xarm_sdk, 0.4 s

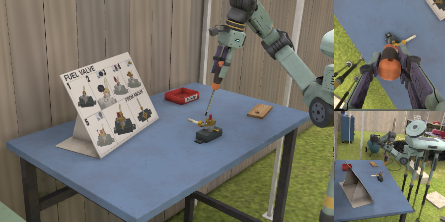R 516 262 272, 15 18 -97, 93 -37 7, 31. Base. Camera -384 1311 631, 70 -63 -35, -66 -75 3
arm.set_servo_cartesian([515.8, 262.2, 272.1, 175.9, -12.7, 69.0])
arm.set_gripper_position(220)
base.move(0.0, 0.0, 0.0)

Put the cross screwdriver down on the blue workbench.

arm.set_servo_cartesian([501.0, 263.7, 272.4, 169.5, -15.1, 86.9])
arm.set_gripper_position(0)
base.move(-0.1, 0.0, 0.0)
